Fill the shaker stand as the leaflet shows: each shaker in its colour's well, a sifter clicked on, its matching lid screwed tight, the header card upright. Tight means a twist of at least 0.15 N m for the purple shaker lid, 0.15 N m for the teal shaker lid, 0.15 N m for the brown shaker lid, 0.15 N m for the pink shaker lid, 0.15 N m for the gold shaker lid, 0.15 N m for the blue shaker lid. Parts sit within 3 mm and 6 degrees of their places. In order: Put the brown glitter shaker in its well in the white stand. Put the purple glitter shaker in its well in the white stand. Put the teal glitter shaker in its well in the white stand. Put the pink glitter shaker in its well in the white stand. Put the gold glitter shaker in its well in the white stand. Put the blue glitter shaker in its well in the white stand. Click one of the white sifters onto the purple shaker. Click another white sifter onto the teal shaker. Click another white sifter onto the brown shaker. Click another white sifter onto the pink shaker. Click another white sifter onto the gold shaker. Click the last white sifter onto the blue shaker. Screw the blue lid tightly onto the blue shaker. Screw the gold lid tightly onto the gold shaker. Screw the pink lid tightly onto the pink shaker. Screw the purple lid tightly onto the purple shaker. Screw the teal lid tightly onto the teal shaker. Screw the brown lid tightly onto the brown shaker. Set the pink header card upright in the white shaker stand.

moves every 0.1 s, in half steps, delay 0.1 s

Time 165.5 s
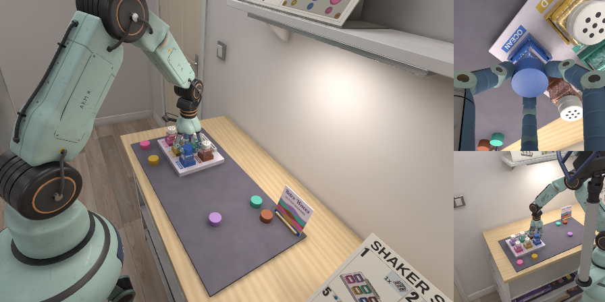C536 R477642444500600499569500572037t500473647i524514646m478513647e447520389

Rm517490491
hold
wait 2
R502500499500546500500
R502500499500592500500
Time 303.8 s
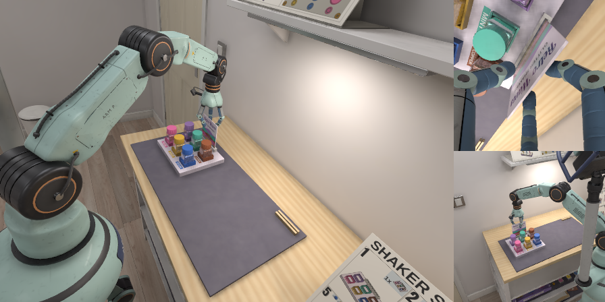C536 R496632481500600500584500554034t500475647i522513647m478512647e456543408

Rt500507497i492495496m508495496
Rt500505500i496497500m505497500
Rt500504498i496497498m505497498
Rt500509496i489493494m511494494
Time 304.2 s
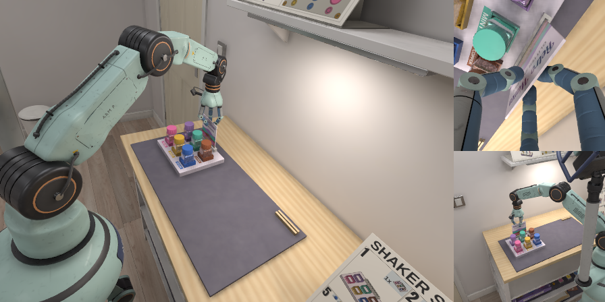C536 R496632481500600500584500554014t500485645i513508645m487508645e456543408

Rt500501499i498499499m502499499
Rt500506498i492496496m508495496
Rt500512494i487492492m513491492
Rt500515492i484490489m517490488
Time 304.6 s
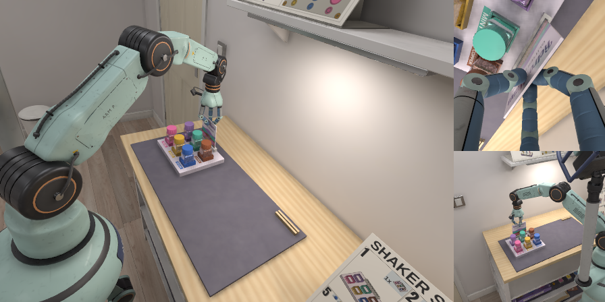C536 R496632481500600500584500554004t500488644i508505643m493505643e456543408

Rt500513493i487492491m514491490
Rt500511495i489493493m511493493
Rt500509496i491494495m510493494
Rt500508496i492495495m508494495
Rt500506497i494496497m506495496
Rt500501500i507503502m495503500
Ri507503501
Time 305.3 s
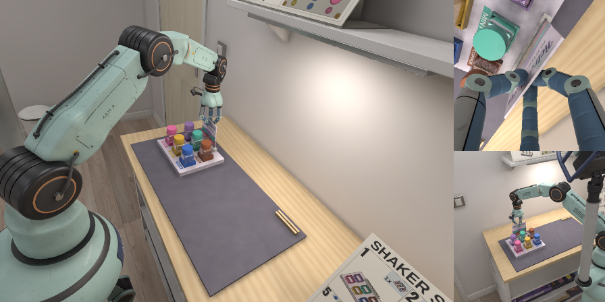C536 R496632481500600500584500554001t500490645i507505643m494504643e456543408

Ri506502500m495503500
Rt500500499i506501499m494502499
Ri506501499m494501499
Ri507502500m494502499
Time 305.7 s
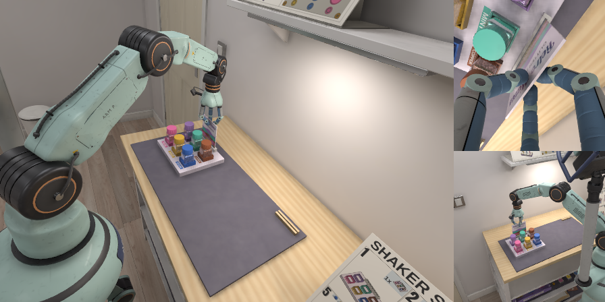C536 R496632481500600500584500554011t500490645i514508643m488508642e456543408

Ri509505502m494504500
Ri510507503m493505501
Ri510507503m490506503
Ri510507502m489506504
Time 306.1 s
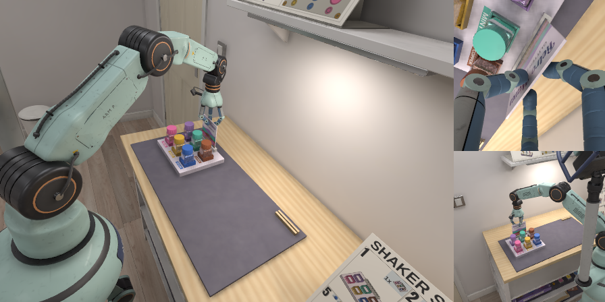C536 R496632481500600500584500554024t500490644i524513645m481512643e456543408

Ri509506501m488506503
Ri508505501m489506502
Ri505503500
R497500499
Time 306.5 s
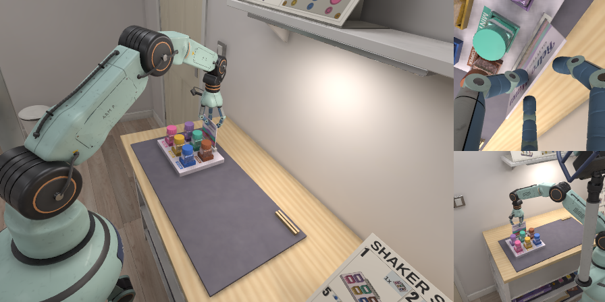C536 R496632481500600500584500554043t500490644i534520647m467519646e456543408

R495498498
R494484496
R494460496
R496444495
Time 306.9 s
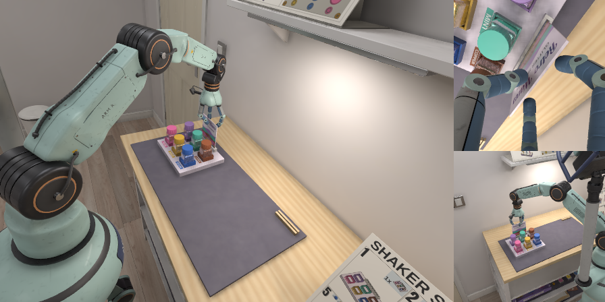C536 R495629480500600500584500554046t500490644i536521647m465521647e456542408

R501444497
R504460498
R502482499
hold
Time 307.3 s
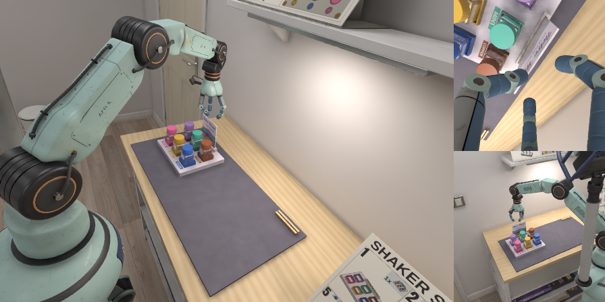C536 R495619480500600500584500554046t500490644i536521647m465521647e454538406

hold
R484490472t500486502i494497500m505497500
R467478440t500473502i497498500m502498500
R452464414
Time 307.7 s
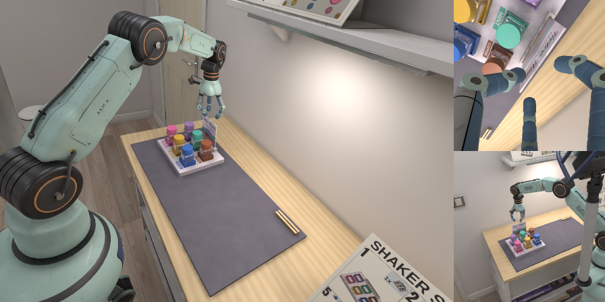C536 R493618476500600500584500554048t500482645i534520647m467520647e453535404

R441462399
R444466406t500495500
R456474423
R476486458
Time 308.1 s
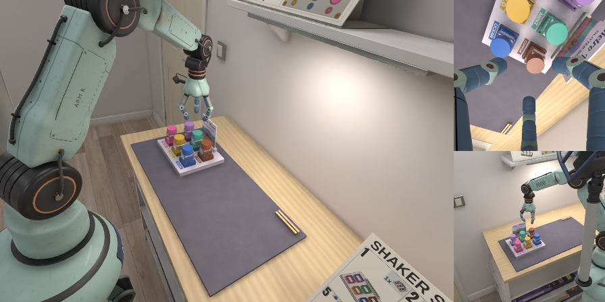C536 R482611456500600501584499554060t500462646i533519647m467519647e444517386

R492496486
R500500500
hold
hold
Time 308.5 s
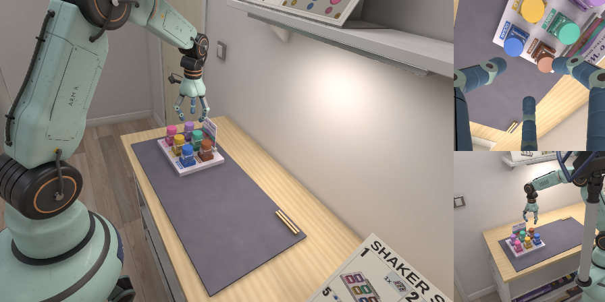C536 R480609452500600500584500554060t500462646i533519647m467519647e442513382

hold
hold
hold
hold
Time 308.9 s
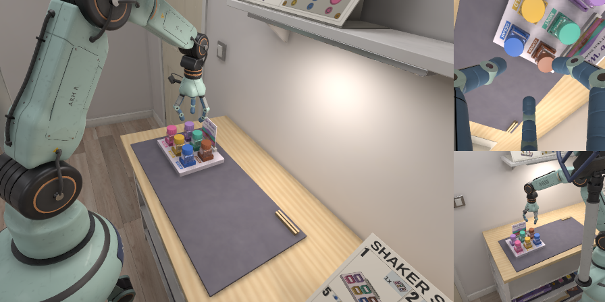C536 R480609452500600500584500554060t500462646i533519647m467519647e442513382

hold
hold
hold
hold
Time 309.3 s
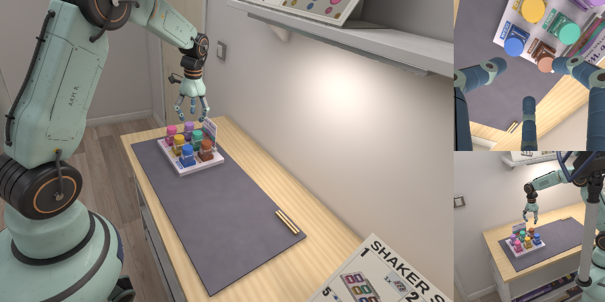C536 R480609452500600500584500554060t500462646i533519647m467519647e442513382

done
